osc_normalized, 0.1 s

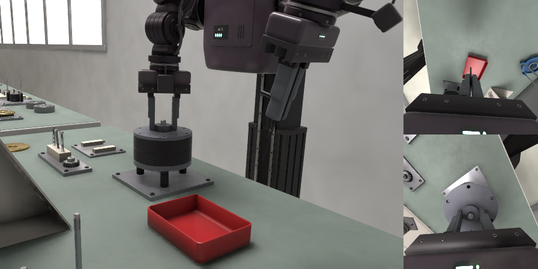R 406 77 134, 1 0 -100, -87 50 -1, 38. L 459 428 223, 4 -26 -97, 99 14 0, 5. Base. Camera 855 725 293, -64 -74 -22, -76 65 4

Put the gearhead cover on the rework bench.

[0.000, 0.001, 0.012, 0.000, 0.000, 0.000, 0.49, 0.000, 0.000, 0.000, 0.000, 0.000, 0.000, 1.00, 0.000, 0.000, 0.000]
